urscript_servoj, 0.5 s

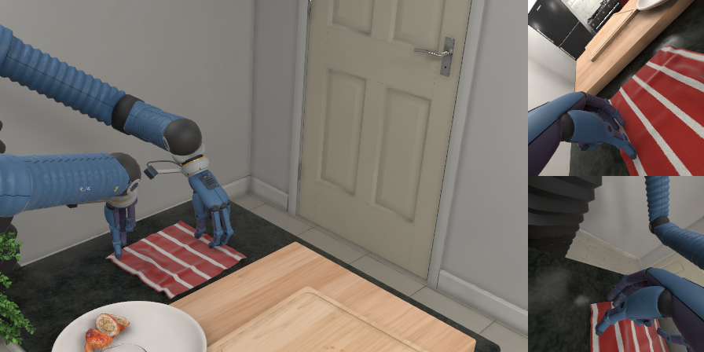R joints 99 54 -119 123 107 -41 -45, 506 -161 945, 1 -5 -100, -17 98 -5, 38, tips 15 15 144, 24 69 143, 6 67 142, -9 32 70. L joints 54 21 -63 102 43 -75 26, 690 -86 930, -3 3 -100, -75 66 4, 38, tips 15 -15 144, 24 -68 142, 6 -68 142, -9 -32 71. Torso joints 470. Camera 818 -1485 1777, 0 90 -44, 100 2 3
servoj([1.7278, 0.9420, -2.0793, 2.1535, 1.8690, -0.7177, -0.7894]) # right
rq_move(171) # right
set_thumb([0.015, 0.015, 0.144]) # right
set_index([0.024, 0.069, 0.143]) # right
set_middle([0.006, 0.067, 0.142]) # right
set_ring([-0.009, 0.032, 0.070]) # right
servoj([0.9450, 0.3721, -1.1019, 1.7764, 0.7538, -1.3095, 0.4609]) # left
rq_move(172) # left
set_thumb([0.015, -0.015, 0.144]) # left
set_index([0.024, -0.068, 0.142]) # left
set_middle([0.006, -0.068, 0.142]) # left
set_ring([-0.009, -0.032, 0.071]) # left
set_torso([0.470])

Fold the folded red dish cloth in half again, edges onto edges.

servoj([1.7258, 0.9502, -1.9765, 2.0583, 2.1010, -0.9934, -1.2210]) # right
rq_move(172) # right
set_index([0.024, 0.068, 0.142]) # right
set_middle([0.006, 0.068, 0.142]) # right
servoj([0.9449, 0.3720, -1.1026, 1.7753, 0.7539, -1.3106, 0.4609]) # left
rq_move(171) # left
set_thumb([0.014, -0.015, 0.144]) # left
set_index([0.024, -0.069, 0.142]) # left
set_ring([-0.009, -0.031, 0.070]) # left
